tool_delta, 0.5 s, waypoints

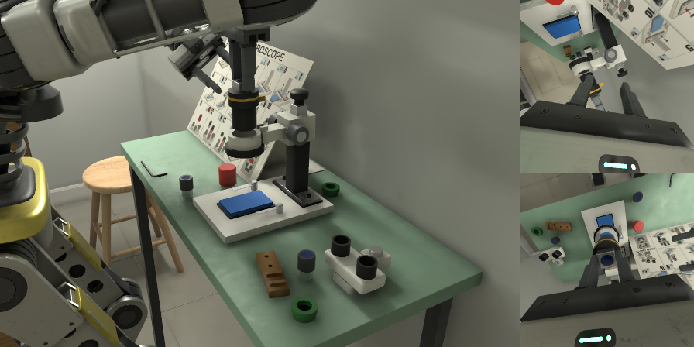R -31 220 801, 1 100 0, -47 0 88, 30. L -70 253 946, 66 41 -63, 72 -57 39, 50. Base. Camera 484, 0 44 90, 100 1 0

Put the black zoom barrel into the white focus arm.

R502498505500500500490 L500500500 B500500500
